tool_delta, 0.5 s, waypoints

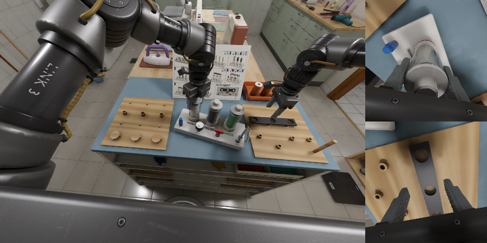R 433 480 422, 0 100 0, 8 0 100, 62. L 58 443 432, 0 100 0, 82 0 57, 57. Camera 1464, 0 80 60, 100 0 0

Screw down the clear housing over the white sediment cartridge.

R500500501 L500501501501499499513
